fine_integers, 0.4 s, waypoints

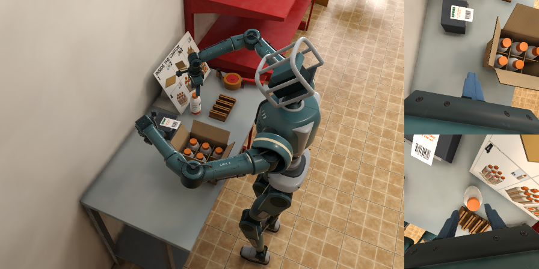R 557 -212 1041, 1 0 -100, 70 -71 1, 58. L 551 229 1117, -1 -34 -94, -100 4 -1, 0. Base. Camera -48 1089 2432, 25 -58 -78, -92 -39 -1
55668,-21219,104079,29003,11951,60,5805,55052,22895,111694,19922,-20706,3556,0,0,0,0

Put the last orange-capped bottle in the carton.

56203,-21577,100357,29018,11948,63,4958,55066,22894,111683,19920,-20705,3554,0,-5,23,0
